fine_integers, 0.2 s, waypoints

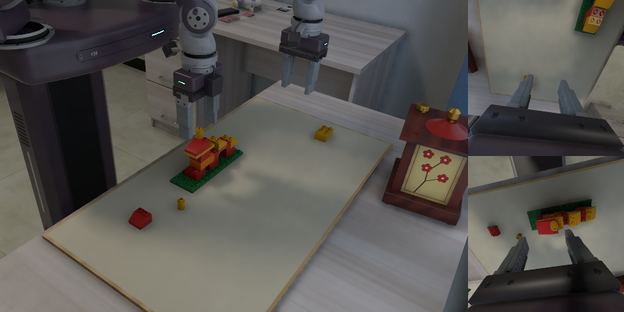R 317 9 147, 0 0 -100, -1 100 0, 70. L 406 260 174, 0 0 -100, -100 -1 0, 49. Base. Camera 791 -567 583, -46 69 -57, 81 58 5
31700,900,14671,-182,31388,-3,7031,40604,25980,17415,22336,-22054,32,4897,0,0,0

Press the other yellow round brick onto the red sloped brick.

33464,-2555,14998,-319,31397,-16,7031,40631,25958,17408,22339,-22056,4,4897,14,-20,-5
